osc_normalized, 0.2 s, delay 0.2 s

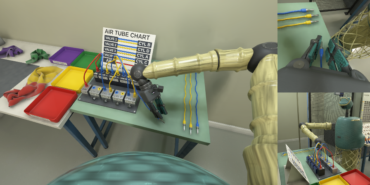R 480 -102 882, -51 -47 -72, -68 73 0, 24. Camera 129 1 1447, 65 1 -76, 2 -100 0

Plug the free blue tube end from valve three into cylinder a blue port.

[-0.003, 0.008, -0.026, 0.000, 0.001, 0.015, 0.58]
